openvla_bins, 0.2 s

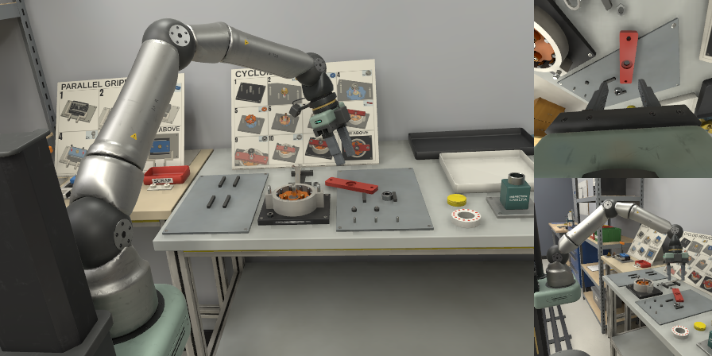R 190 -55 1196, 40 90 18, 51 -38 77, 55. Base. Camera 518, -10 -92 -39

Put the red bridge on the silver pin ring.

136 140 139 129 143 135 126 128 128 128
